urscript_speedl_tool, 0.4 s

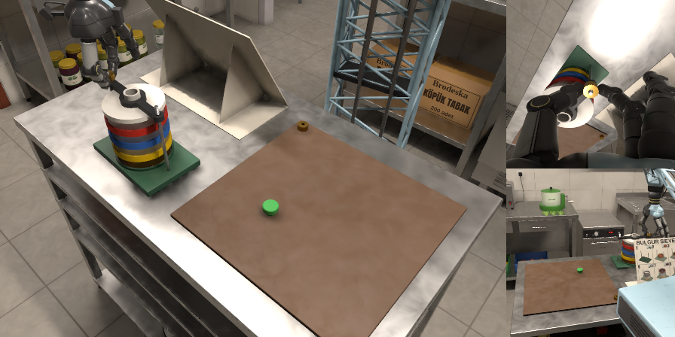R -325 522 848, 1 100 0, 13 0 99, 21, tips 0 -23 175, 30 98 175, 0 21 178, -30 99 174. Base. Camera 718, 0 69 72, 100 1 0

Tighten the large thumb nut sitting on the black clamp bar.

speedl(in_tool([-0.002, 0.001, -0.002, 0.00, 0.00, 0.59]), a=5)
rq_move(245)
set_thumb([0.000, 0.020, -0.011])
set_index([0.000, -0.003, 0.001])
set_middle([0.000, -0.028, -0.016])
set_ring([0.000, -0.010, 0.003])
set_base([0.000, 0.000, 0.000])
